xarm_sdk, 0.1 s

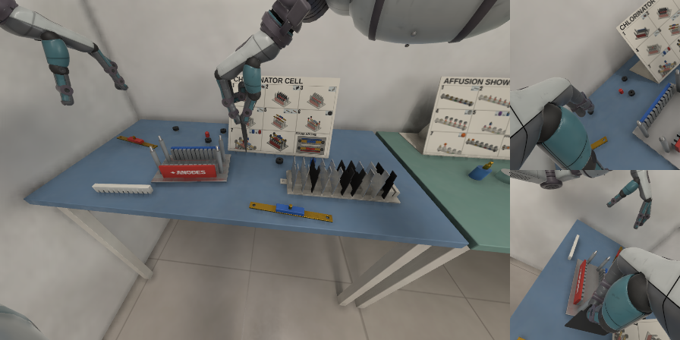R 620 212 245, 0 -1 -100, -14 99 -1, 0, tips 21 51 152, 25 66 154, 8 56 79. L 556 616 281, 0 0 -100, -100 0 0, 119, tips 21 13 152, 30 -130 154, 6 -130 154. Camera 257 31 417, 71 28 -65, 37 -93 0
right.set_servo_cartesian([619.7, 212.4, 245.1, -179.7, -0.1, -172.2])
right.set_gripper_position(0)
right.move_thumb(20.7, 51.0, 152.4)
right.move_index(25.1, 65.7, 154.5)
right.move_middle(8.4, 55.9, 79.1)
left.set_servo_cartesian([556.1, 615.8, 281.0, 179.9, 0.1, -90.0])
left.set_gripper_position(850)
left.move_thumb(21.4, 13.5, 151.9)
left.move_index(29.9, -129.6, 153.6)
left.move_middle(5.7, -130.1, 154.5)

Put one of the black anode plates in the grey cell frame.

right.set_servo_cartesian([610.5, 244.3, 245.2, -179.8, 0.4, -172.8])
right.move_thumb(27.0, 81.0, 138.4)
right.move_index(30.9, 35.0, 138.8)
right.move_middle(8.4, 55.1, 79.6)
left.set_servo_cartesian([556.0, 615.9, 280.9, 179.9, 0.0, -90.0])
